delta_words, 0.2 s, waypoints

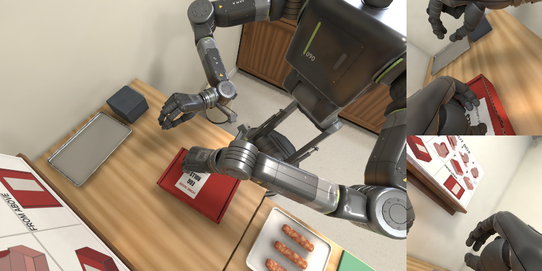R -119 494 307, -76 47 -45, -41 -88 -24, 9, tips 15 35 124, 24 58 125, 6 59 126, -10 40 66, -21 39 59. L -12 586 210, -1 100 0, 90 1 -43, 30, tips 16 -25 125, 21 -69 125, 4 -70 126, -12 -70 122, -27 -72 109. Base. Camera 1539, -1 88 48, 100 1 0

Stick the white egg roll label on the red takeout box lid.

R right 0 tipaway 0 close 1t500500500i500500500m500500500r500500499l500500500 L right 3 down 12 away 5 tipaway 0 close 1t500500500i500500501m500501499l500500500 B500500500
